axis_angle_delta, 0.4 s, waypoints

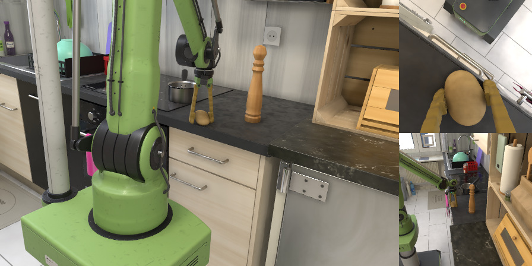R 525 140 916, -1 0 -100, -75 66 1, 55. Camera -431 -527 1312, 76 54 -36, 59 -81 5

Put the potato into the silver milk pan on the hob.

position: 1.1 1.2 12.8; rotation: -0.23 -0.11 -0.97 1.6; gripper: 4.6
